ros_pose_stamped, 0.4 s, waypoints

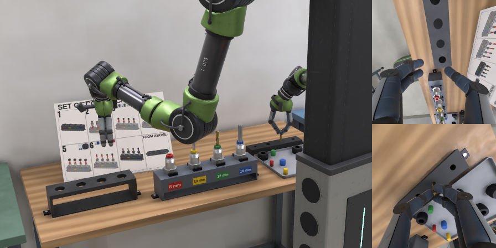R 605 -404 897, 0 -1 -100, -71 -71 0, 0, tips 0 -9 146, 12 7 147, -12 4 145. L 559 367 1057, -1 0 -100, 92 -39 0, 41, tips 0 29 145, 12 -28 147, -12 -29 147. Base. Camera -957 954 1690, 81 -47 -35, -51 -86 -3
right_pose: {position: {x: 0.6046, y: -0.4040, z: 0.8973}, orientation: {x: 0.923, y: -0.384, z: 0.001, w: 0.003}}
right_gripper: {position: 0.0000}
right_thumb: {thumb_x: 0.0000, thumb_y: -0.0092, thumb_z: 0.1456}
right_index: {index_x: 0.0115, index_y: 0.0075, index_z: 0.1470}
right_middle: {middle_x: -0.0115, middle_y: 0.0041, middle_z: 0.1454}
left_pose: {position: {x: 0.5589, y: 0.3673, z: 1.0571}, orientation: {x: -0.833, y: -0.553, z: 0.003, w: 0.001}}
left_gripper: {position: 0.0408}
left_thumb: {thumb_x: 0.0000, thumb_y: 0.0293, thumb_z: 0.1450}
left_index: {index_x: 0.0115, index_y: -0.0283, index_z: 0.1468}
left_middle: {middle_x: -0.0115, middle_y: -0.0287, middle_z: 0.1466}
base: {forward: 0.0000, left: 0.0000, turn_left: 0.000}

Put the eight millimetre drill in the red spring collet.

right_pose: {position: {x: 0.6040, y: -0.4016, z: 0.9338}, orientation: {x: 0.935, y: -0.354, z: 0.000, w: 0.007}}
right_thumb: {thumb_x: 0.0000, thumb_y: -0.0065, thumb_z: 0.1447}
right_index: {index_x: 0.0115, index_y: 0.0025, index_z: 0.1450}
right_middle: {middle_x: -0.0115, middle_y: 0.0046, middle_z: 0.1456}
left_pose: {position: {x: 0.5591, y: 0.3671, z: 1.0571}, orientation: {x: -0.833, y: -0.553, z: 0.003, w: 0.001}}
left_gripper: {position: 0.0411}
left_thumb: {thumb_x: 0.0000, thumb_y: 0.0294, thumb_z: 0.1450}
left_index: {index_x: 0.0115, index_y: -0.0286, index_z: 0.1469}
left_middle: {middle_x: -0.0115, middle_y: -0.0297, middle_z: 0.1465}
base: {forward: -0.0001, left: -0.0001, turn_left: 0.000}
